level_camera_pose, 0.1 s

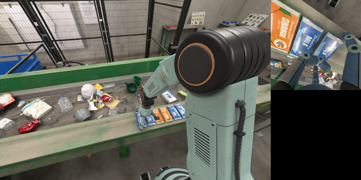R 65 624 342, 0 100 0, -98 0 -22, 114, tips 0 26 97, 72 42 145, -74 42 145. Base. Camera 639, 0 71 70, 100 0 0
R516656335500600500402500478114t500500500i500500500m500500500 B500500500

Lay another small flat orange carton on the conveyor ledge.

R516656335500600500402500478117t500499500i503502499m499502500
